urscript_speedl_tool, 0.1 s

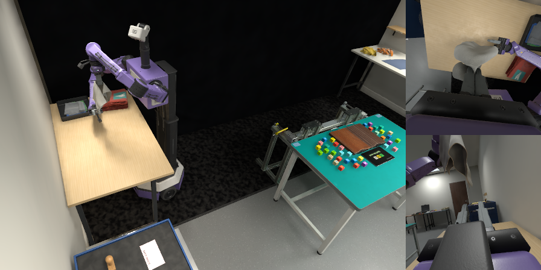R -647 1173 1530, 40 -43 -81, -90 -1 -44, 24. L -566 894 1476, 0 100 0, -45 0 89, 6. Base. Camera 2219, 5 65 76, 100 -8 0

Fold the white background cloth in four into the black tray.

speedl(in_tool([-0.028, 0.023, 0.088, 0.01, 0.37, 0.00]), a=5) # right
rq_move(190) # right
speedl(in_tool([0.000, 0.000, 0.000, 0.00, 0.00, 0.00]), a=5) # left
rq_move(255) # left
set_base([0.000, 0.000, 0.00])
